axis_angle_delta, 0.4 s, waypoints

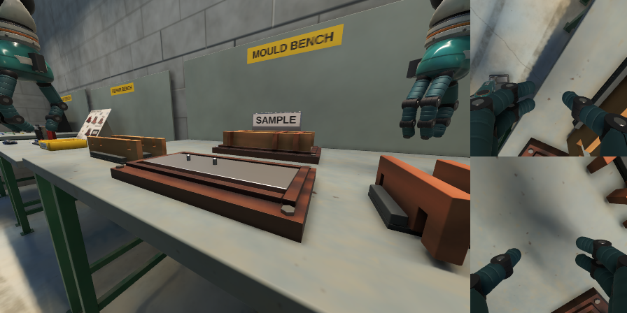R 501 -356 94, 0 1 -100, -41 91 1, 65, tips 0 -42 145, 12 40 147, -12 40 147. L 512 431 104, 0 0 -100, 100 0 0, 31, tips 0 25 146, 12 -24 146, -12 -24 146. Base. Camera 187 3 104, 98 3 -20, 3 -100 0

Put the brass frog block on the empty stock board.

right position: 0.1 -10.0 -0.1; rotation: -0.03 0.00 -1.00 8.9; gripper: 6.5; thumb: 0.0 0.0 0.0; index: 0.0 0.0 0.0; middle: 0.0 0.0 0.0
left position: 0.0 0.0 0.1; rotation: 0.45 -0.90 -0.01 0.1; gripper: 3.2; thumb: 0.0 0.0 0.0; index: 0.0 0.0 0.0; middle: 0.0 0.0 0.0
base: 0.0 0.0 0.0
